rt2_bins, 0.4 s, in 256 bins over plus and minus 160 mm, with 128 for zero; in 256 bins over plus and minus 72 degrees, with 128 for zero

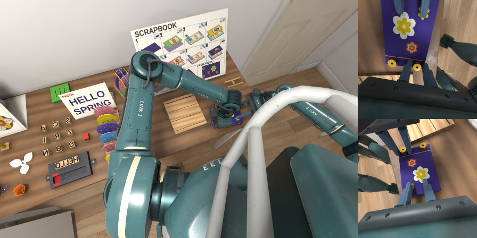R 417 -127 895, -19 60 -78, 95 31 1, 28. L 360 -27 893, 0 0 -100, -98 -22 0, 28. Base. Camera 74 141 1596, 37 1 -93, 12 -99 4

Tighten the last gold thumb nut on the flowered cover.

0 128 128 128 128 128 128 191 129 128 127 128 128 160 191 128 128 128
